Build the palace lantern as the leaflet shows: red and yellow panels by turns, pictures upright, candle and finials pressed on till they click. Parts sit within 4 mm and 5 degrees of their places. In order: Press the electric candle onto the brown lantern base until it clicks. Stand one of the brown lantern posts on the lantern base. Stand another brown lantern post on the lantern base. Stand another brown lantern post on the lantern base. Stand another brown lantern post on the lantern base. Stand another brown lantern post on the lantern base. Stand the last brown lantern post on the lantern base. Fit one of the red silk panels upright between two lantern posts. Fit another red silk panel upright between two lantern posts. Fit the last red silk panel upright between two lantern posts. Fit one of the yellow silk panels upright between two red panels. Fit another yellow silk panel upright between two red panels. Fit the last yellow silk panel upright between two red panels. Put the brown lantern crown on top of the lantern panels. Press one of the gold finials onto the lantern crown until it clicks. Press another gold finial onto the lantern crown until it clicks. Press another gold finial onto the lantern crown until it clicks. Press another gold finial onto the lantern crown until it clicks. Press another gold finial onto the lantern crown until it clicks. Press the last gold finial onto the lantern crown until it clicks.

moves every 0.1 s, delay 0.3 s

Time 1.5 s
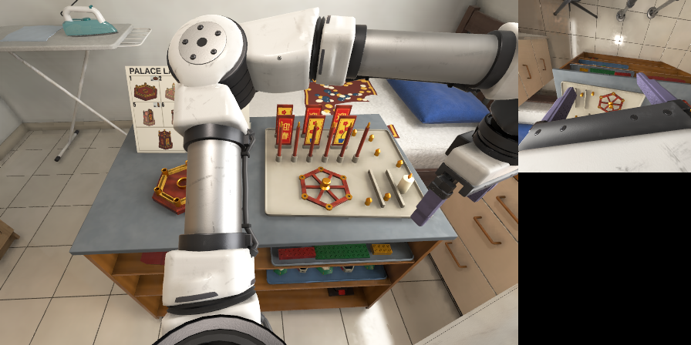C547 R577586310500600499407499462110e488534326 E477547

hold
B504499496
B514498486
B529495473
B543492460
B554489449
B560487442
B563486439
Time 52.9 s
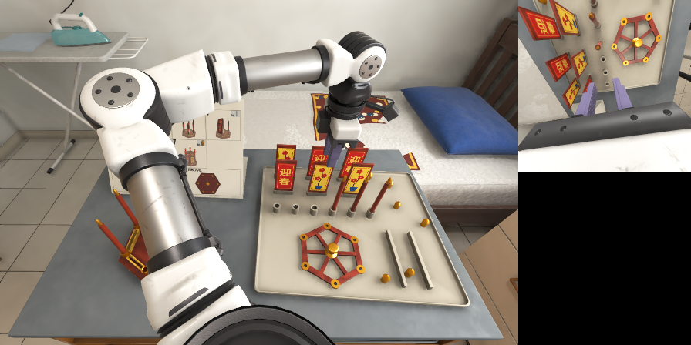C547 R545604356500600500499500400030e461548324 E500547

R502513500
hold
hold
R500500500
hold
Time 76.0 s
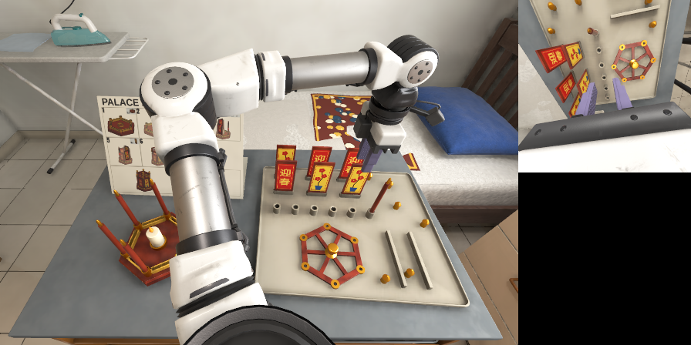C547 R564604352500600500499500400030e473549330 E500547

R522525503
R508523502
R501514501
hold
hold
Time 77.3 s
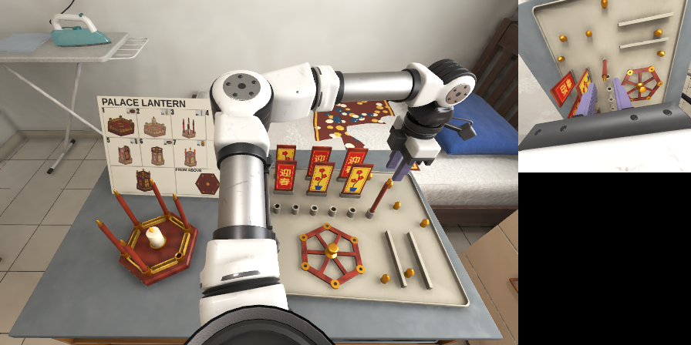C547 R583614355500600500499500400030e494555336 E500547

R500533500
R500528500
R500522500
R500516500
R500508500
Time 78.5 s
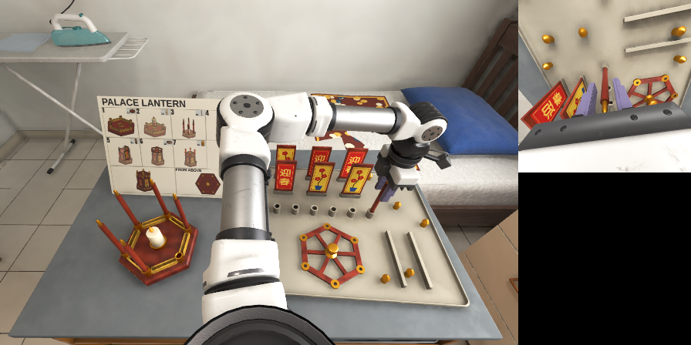C547 R583635355500600500499500400030e495565338 E500547

hold
R500494500
R500483500
R499471500
R498465500
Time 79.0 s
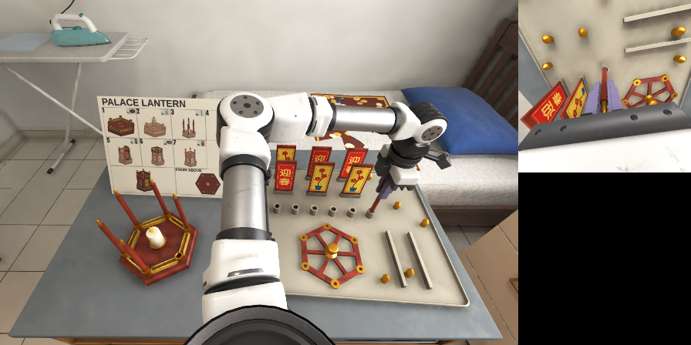C547 R583635354500600500499500400011e495565338 E500547

R490465498
R477469494
R462477489
R451486487
R448494486
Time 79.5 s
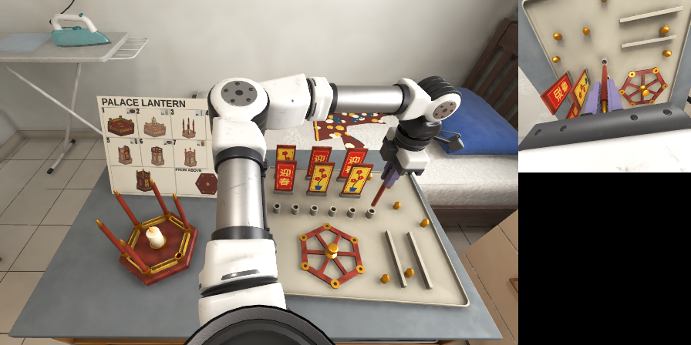C547 R580620354500600500499500400011e493558336 E500547

R452497487
R465499490
R483500495
hold
hold
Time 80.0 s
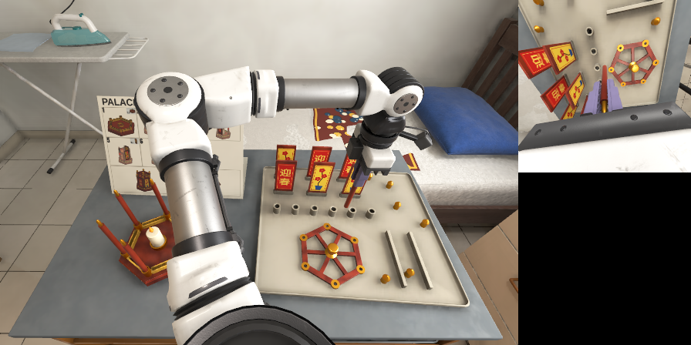C547 R557615348500600501499501400011e470553330 E500547

hold
hold
R485499496
R469499492
R454498488
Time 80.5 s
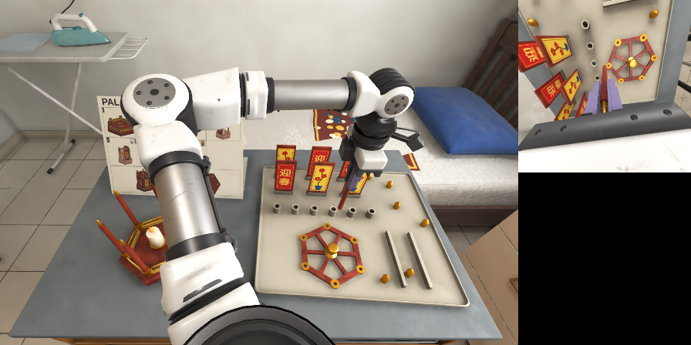C547 R555615347500600500499500400011e466553328 E500547

R448498486
R446498485
R446498485
R445498485
R445498485
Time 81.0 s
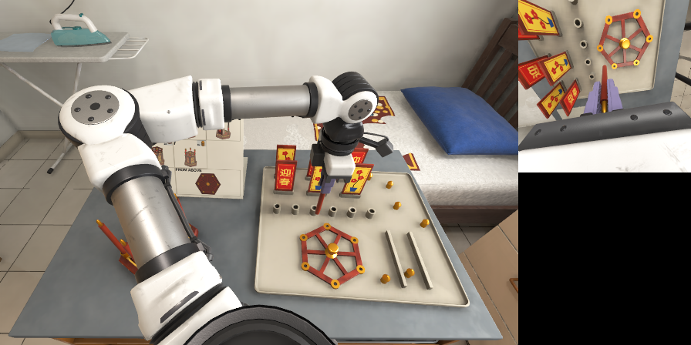C547 R536614342501600501499501400011e451552320 E500547

R445498485499500501500e462509454
R445498485
R445498485
R445497485
R446498485
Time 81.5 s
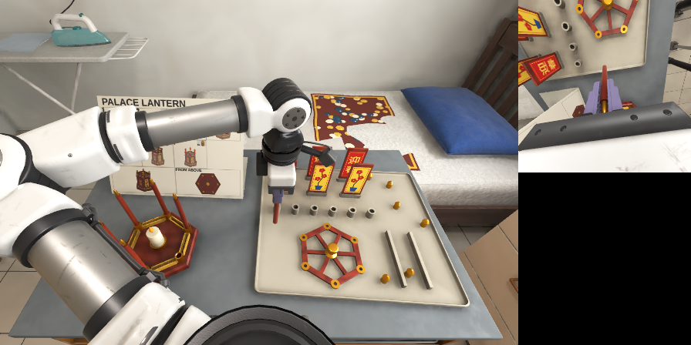C547 R509613335500600500499500400011e429554298 E500547

R446498485
R445498485
R445498485
R445500485
R447504486
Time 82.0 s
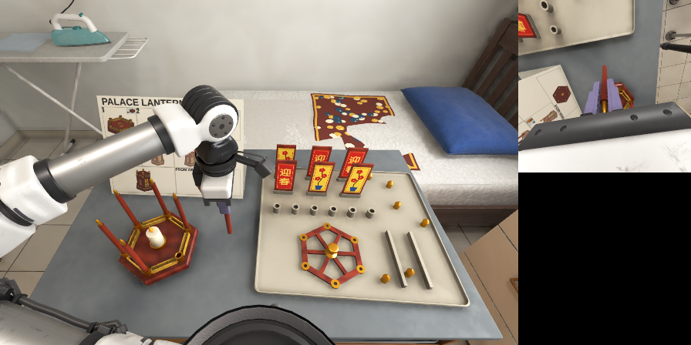C547 R481611327501600500499500400011e415560270 E500547

R455512488
R465520490
R480524494
R492523498
R499515500
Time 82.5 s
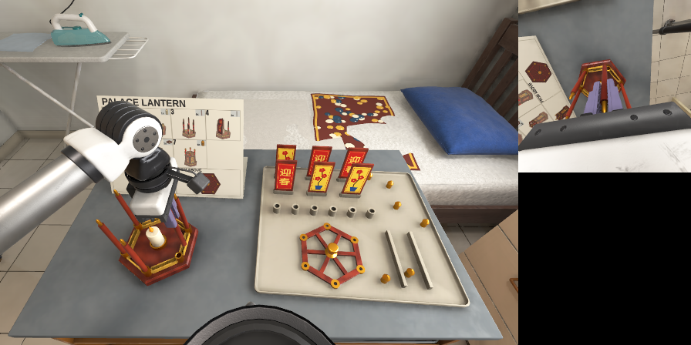C547 R456614321501600500499500400011e411567244 E500547

R500506500
R500501500
hold
hold
hold
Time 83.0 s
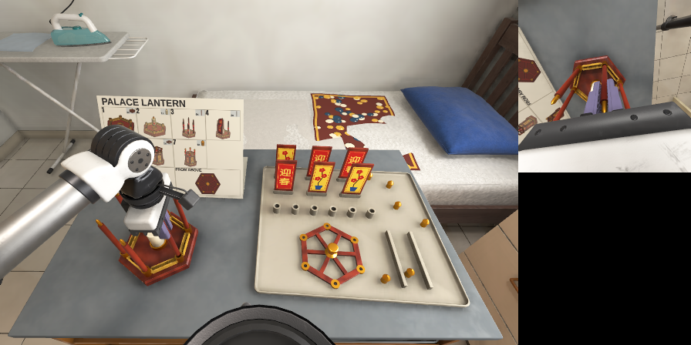C547 R452622320500600500499500400011e411572239 E500547

hold
R500503500
R500506500
R500508500
R500509500
R500511500
R500514500
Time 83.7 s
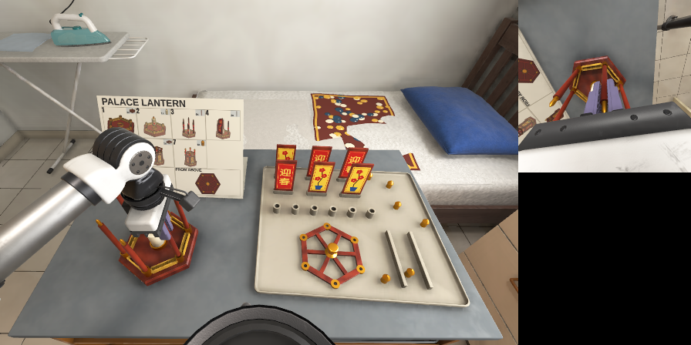C547 R452623320500600500499500400011e411573240 E500547

R500513500
R500511500
R500506500
R500503500
hold
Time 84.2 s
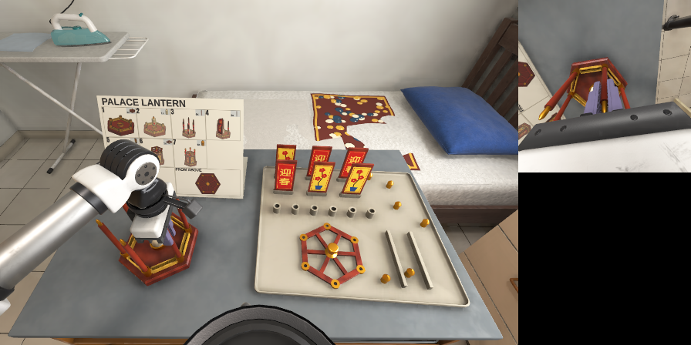C547 R452629320500600500499500400011e411576239 E500547

hold
R500502500499500500515
hold
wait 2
R500492500
R500479500
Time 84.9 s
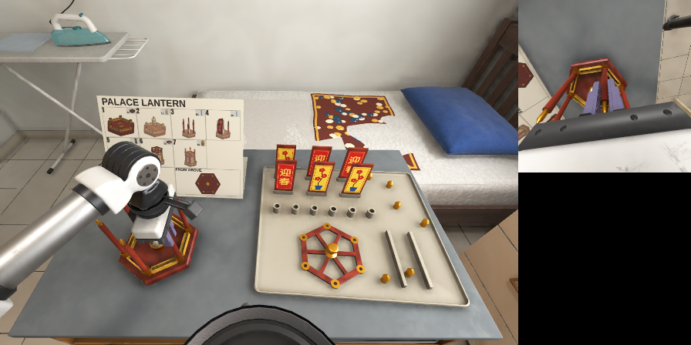C547 R452630320500600500499500400021e411576240 E500547

R500465500
R500456500
R504455504500500500503
R511459510e503466514
R523469519e505461527
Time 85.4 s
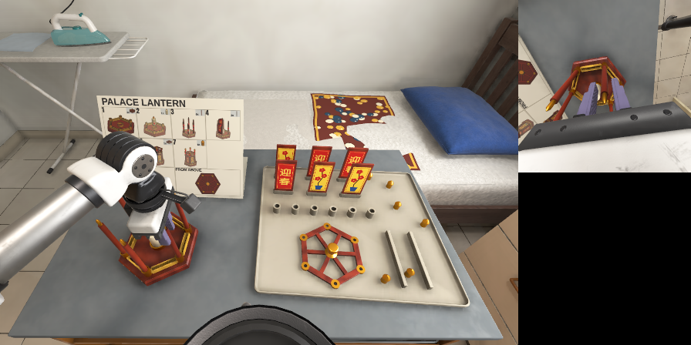C547 R452623320500600500499500400026e411572240 E500547

R535480529500501500495e505469542
R543491536e507479555
R545498539e510486560
R546503539500501500505
R547504539501502499500
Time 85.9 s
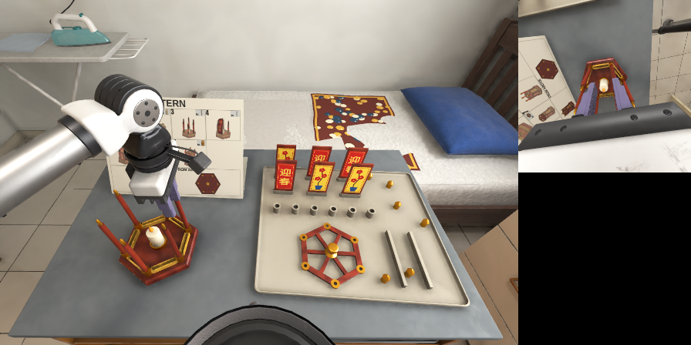C547 R461605327500600500498500400029e413557251 E500547

R546505539e520503559
R546504539501502500500e523506558
R546505538
R546505539501502500500
R546505539
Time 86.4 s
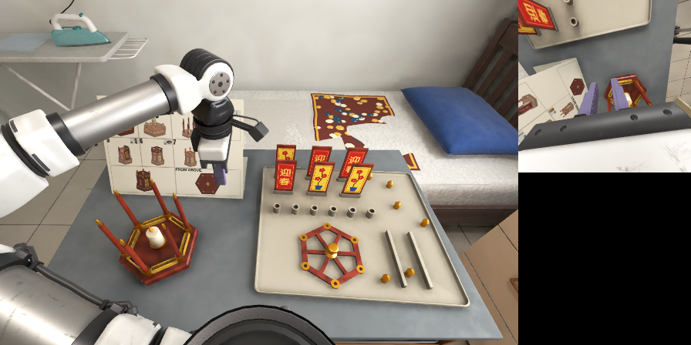C547 R484605346500600499496499400024e421552282 E500547

R546505539
R544509537501501500500
R540516535
R531523527
R518529517
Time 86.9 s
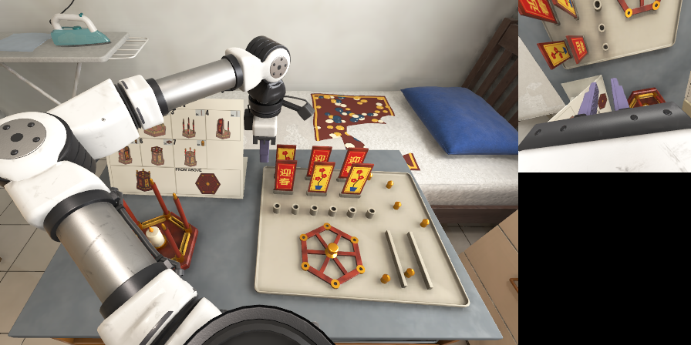C547 R507608365500600499494499400024e438553308 E500547

R507525507
R501515502
hold
R499501500500501500500
hold
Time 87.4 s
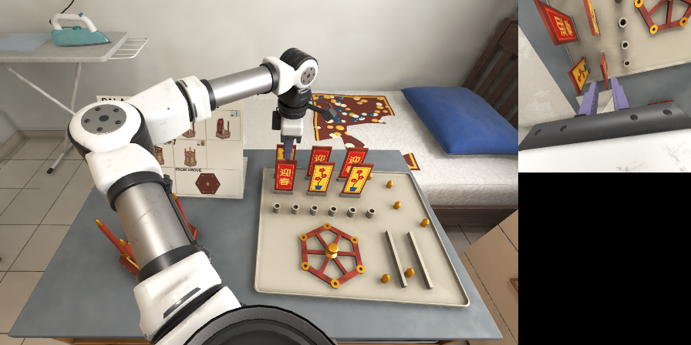C547 R521619377499600499493499400024e450559321 E500547

hold
hold
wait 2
R501509500
R501518499
R500524499
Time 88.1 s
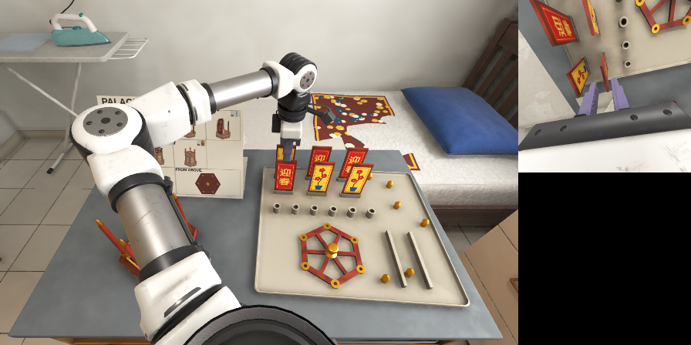C547 R521620377500600500492500400024e450559321 E500547

R500523500
R500520500
R500515500
R500508500
hold
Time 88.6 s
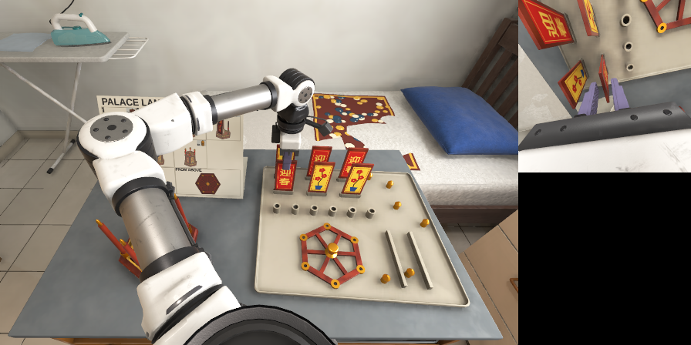C547 R521629377500600500492500400024e450563321 E500547

hold
R500500500500500500476
hold
hold
hold
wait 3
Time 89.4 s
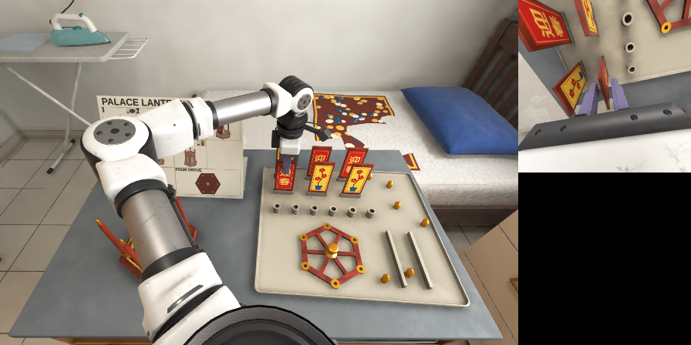C547 R521632377500600500492500400016e449565322 E500547

hold
R500498500
R500488500
R499476500
R496465498
R491459496
R479458490500502500500
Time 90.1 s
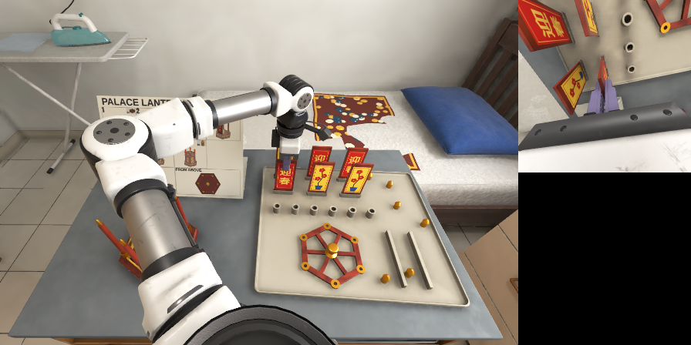C547 R521631376500600500492500400004e450564322 E500547

R467461486500505500500
R462469484500506500500
R466477485499506500500
R479488491
hold
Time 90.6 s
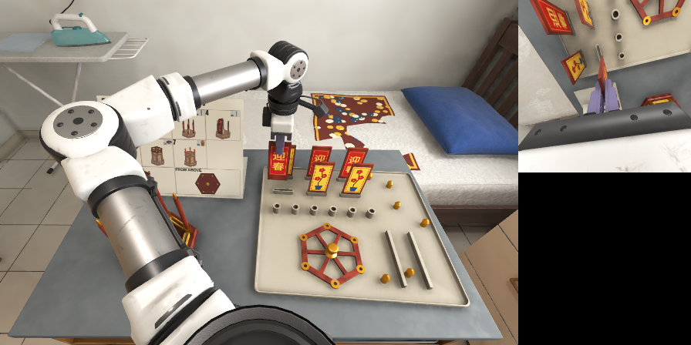C547 R513611373500600500489500401004e444555315 E500547

R499500500
hold
hold
hold
R486492494500503500500
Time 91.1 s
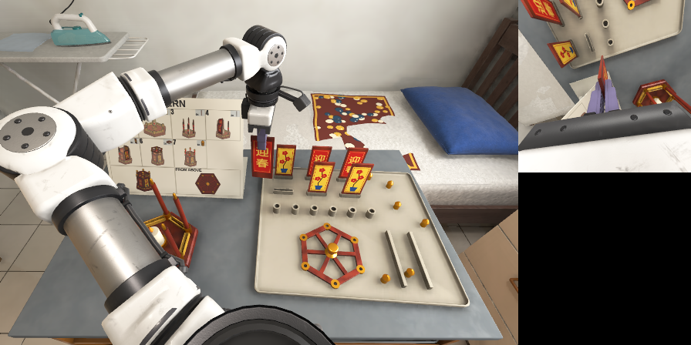C547 R504605369500600500484500401004e438553308 E500547

R471484488500507500500
R458476482500510500500
R454474480500512500500
R451473479500512500500
R450472479499513500500
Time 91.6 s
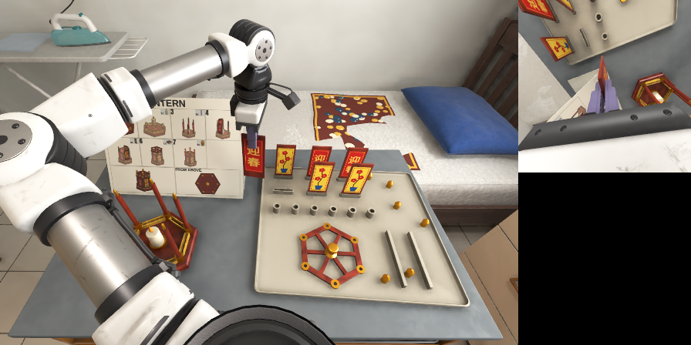C547 R496601366500600500478500402004e434552304 E500547

R451472479499513500500
R451473479499512501500e486491462
R450475479500511501500e489486459
R449478478500510500500e490490461
R452487479499508500500
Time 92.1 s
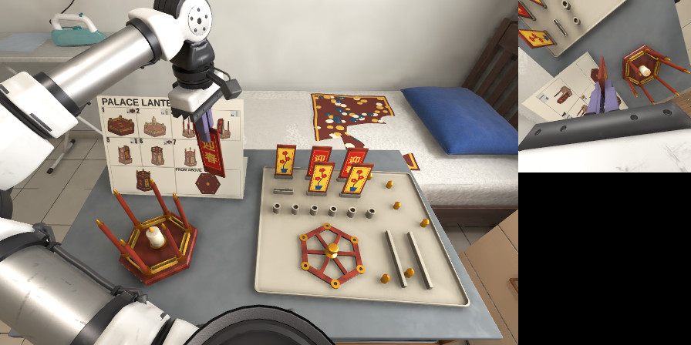C547 R472587356501600500457501410004e423550285 E500547

R458499482499506500500e493499470
R471518489499504501500e495499474
R484534494e494507481
R494549498e492519491
R497557500
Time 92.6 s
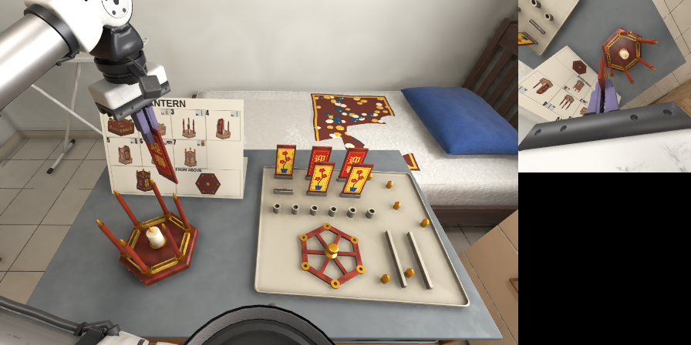C547 R448581346501600500444500417004e418547266 E500547

R499560500
R500557500
R501546500
R500534500
R500518500
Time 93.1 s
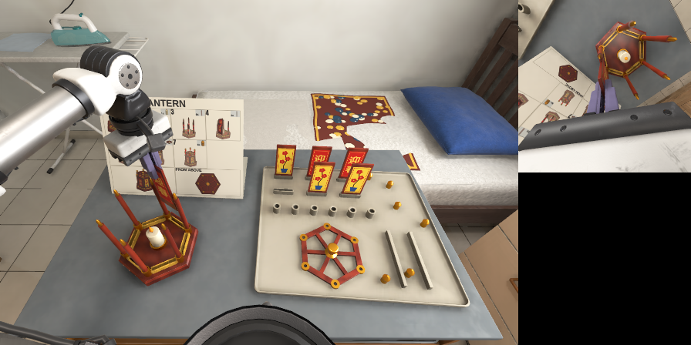C547 R445607345500600499443499418004e414556261 E500547

R500508500
hold
hold
hold
hold
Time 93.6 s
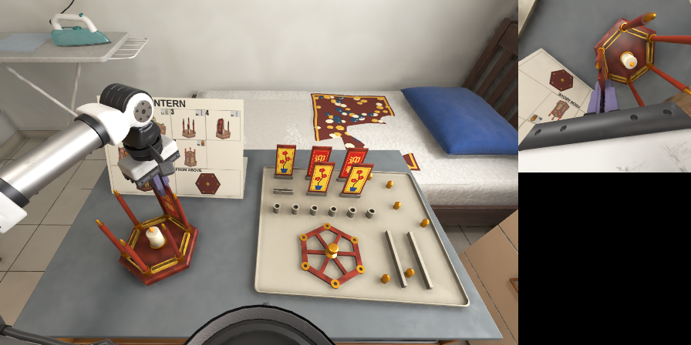C547 R446619345500600500443500418004e412564261 E500547

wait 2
R499502500
R499504501
R499506501
R499507501
R499508501499500498500
R498509501498500496500
R498509501
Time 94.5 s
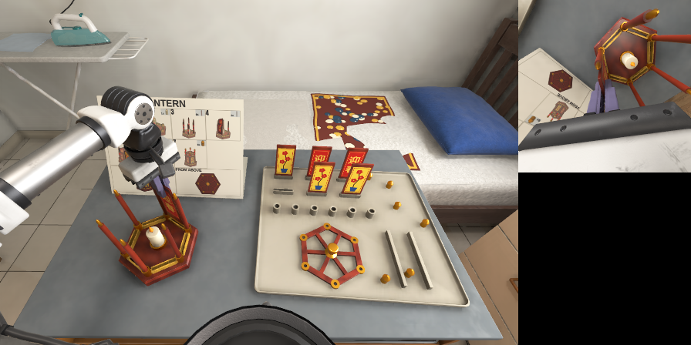C547 R445621346500600499443500418004e412564261 E500547

R499507500
R500504500
R500502500
R499501501
R498500502
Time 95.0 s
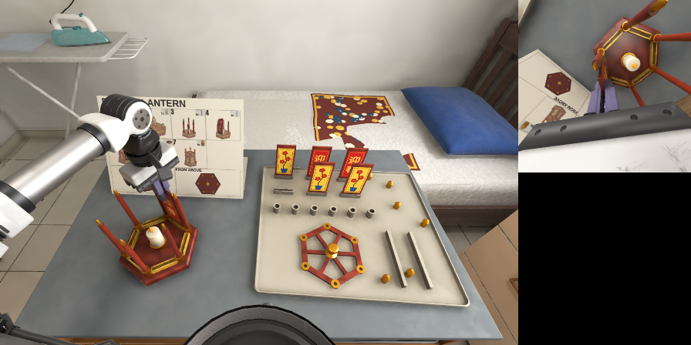C547 R445625346504600498443500418004e412567262 E500547

R498501501
R500503500501500501500
R500503500
hold
hold
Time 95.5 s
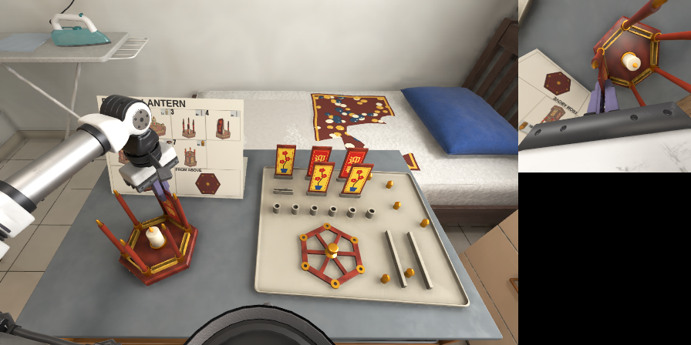C547 R444626346504600497443500418004e412568262 E500547

R502502499502500502500
R504504498503500503500
R503504498
R501502500501500500518
hold
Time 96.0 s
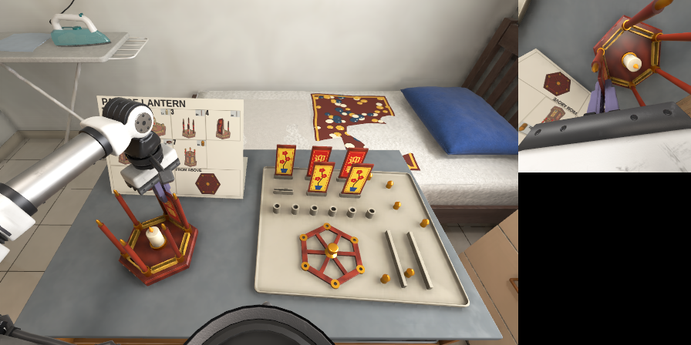C547 R445627346502600499443501418004e412568262 E500547

hold
R500500500
R500498500
R500488500
R501475500
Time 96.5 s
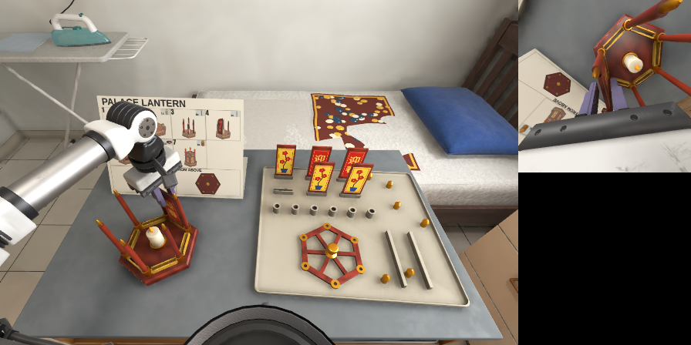C547 R445627346501600501443501418022e412568261 E500547

R504463501
R511459504500499500505
R524463511500498500500
R537471517500497500500
R545481521500496500500
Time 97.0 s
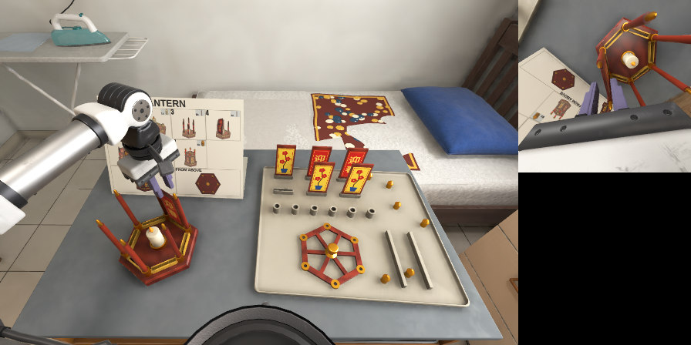C547 R446619346501600501443501418022e412564261 E500547

R549489522500494500504
R551496522500493500497
R551500523500492500500
R551502524500492500500
R552502524500491500500
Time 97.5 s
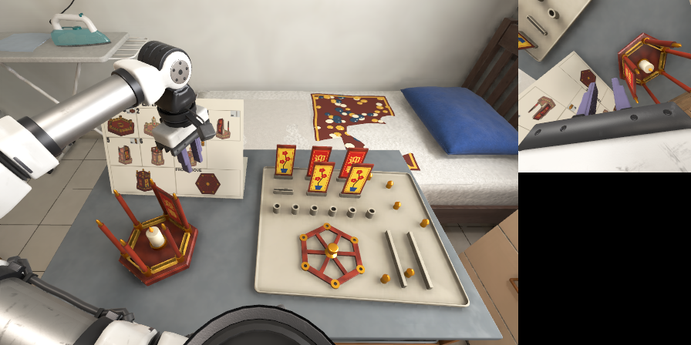C547 R467605355501600501450501413027e418555276 E500547

R552502523500491500500
R551503522500490499500
R551503522500490499500
R551503523501490500500
R551503523501491500500
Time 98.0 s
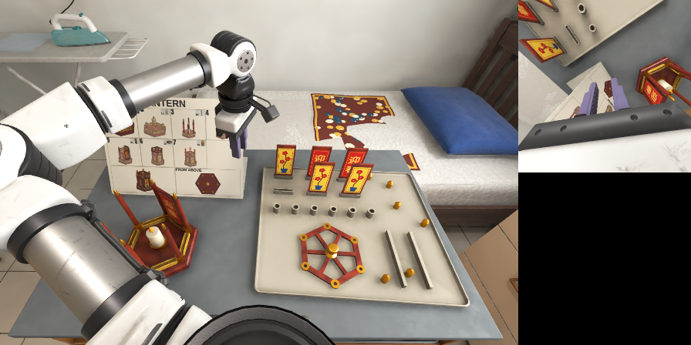C547 R493606366500600500464500407024e430551298 E500547

R551502523501491500500
R551502523500491500500
R551503523500492500500
R551504523500493499500
R550506522501494499500
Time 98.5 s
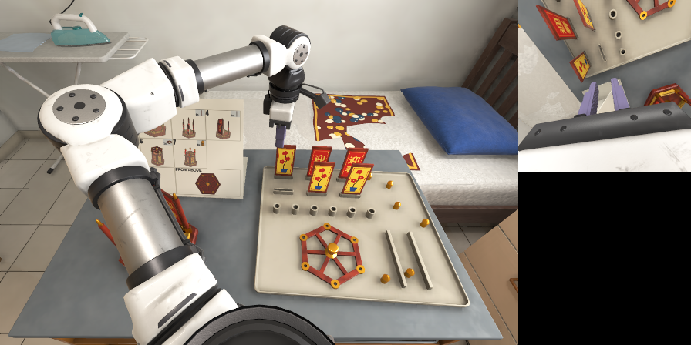C547 R518608378500600500480500402024e448550316 E500547

R546512520501495500500
R540519518500497500500
R526525512500498500500
R512526506
R502518502
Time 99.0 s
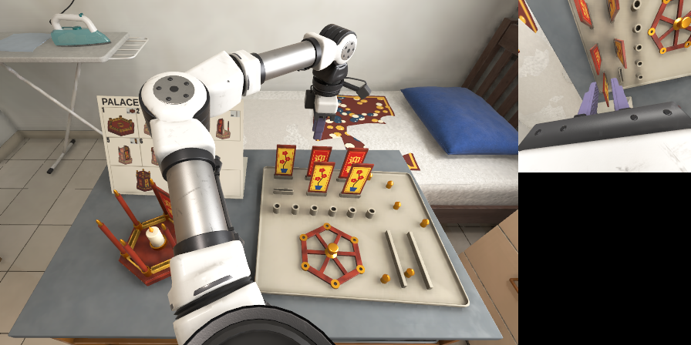C547 R543611389500600500492500400024e471553330 E500547

R500508501
hold
hold
R500500500
hold
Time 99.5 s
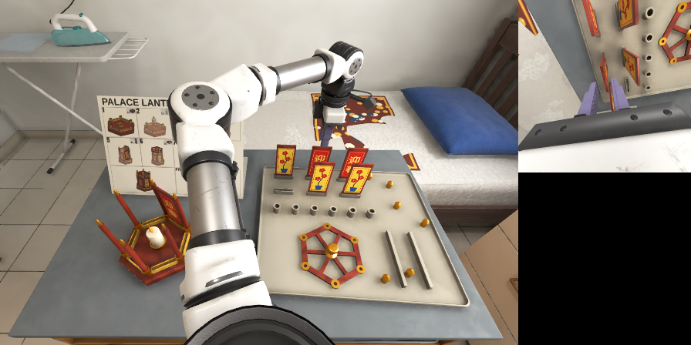C547 R548620391500600500493500400024e478558334 E500547

hold
R500509500
R500518500
R499524500
R500523500
R500519500
R500514500
R500507500
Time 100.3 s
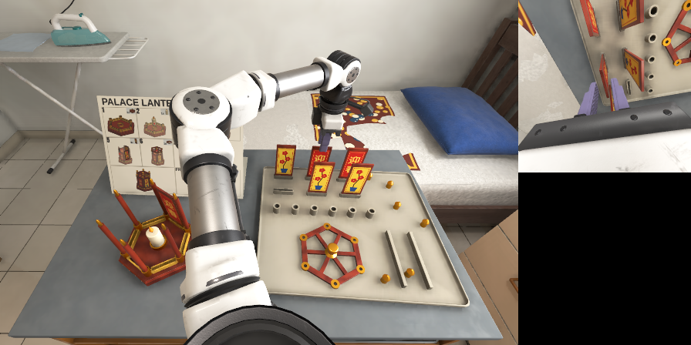C547 R548626391500600500493500400024e478561334 E500547

R500503500
hold
R500500500500500500476
hold
hold
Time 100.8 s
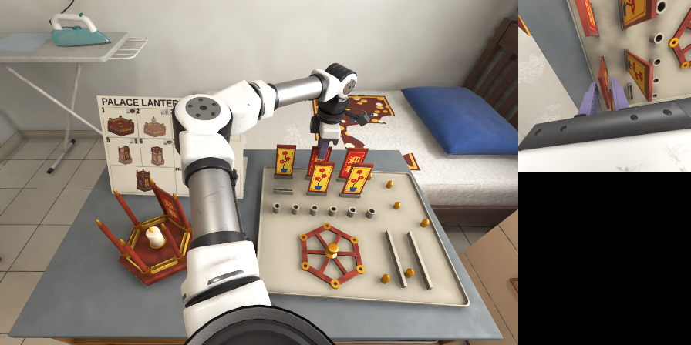C547 R548632391500600500493500400024e478564335 E500547

hold
hold
hold
R500498500
R500489500
R500477500
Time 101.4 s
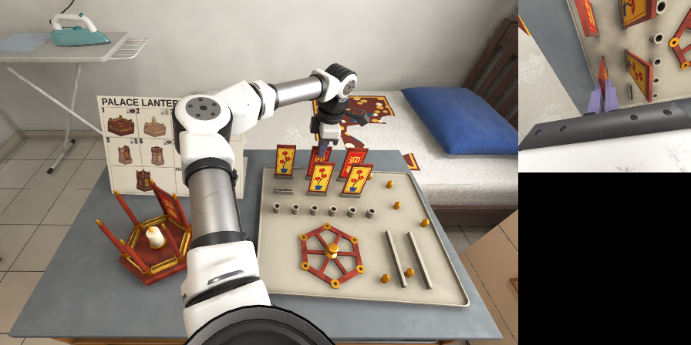C547 R548632391500600500493500400005e478564335 E500547

R498464499
R496456497
R492449494500499500500
R487449490
R484454488500499500500
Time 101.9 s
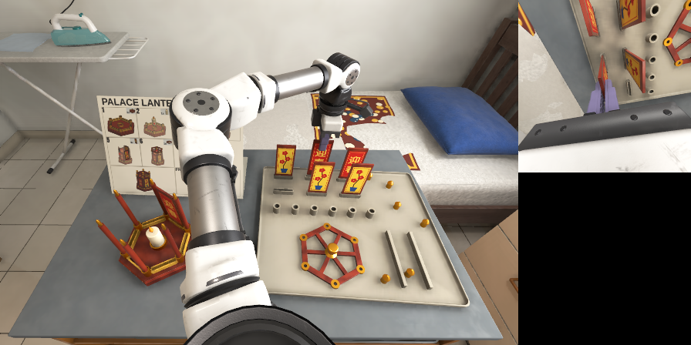C547 R548624391500600500493500400004e478560334 E500547

R483464487500499500500
R489480491
R495493497
hold
hold
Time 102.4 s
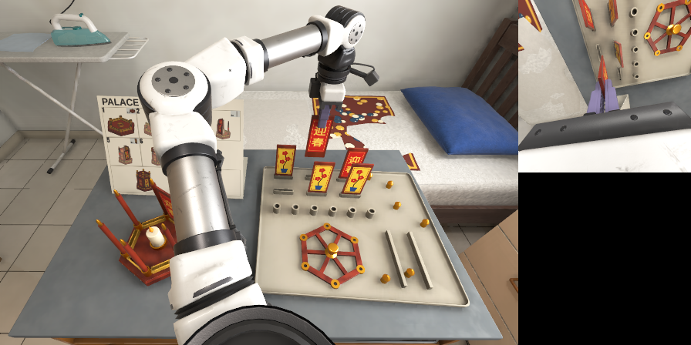C547 R542601386500600500494500400004e472548329 E500547

hold
R490489492500499500500
R479478484500497500500
R467470477500496500500
R461471472499495500500e463489475
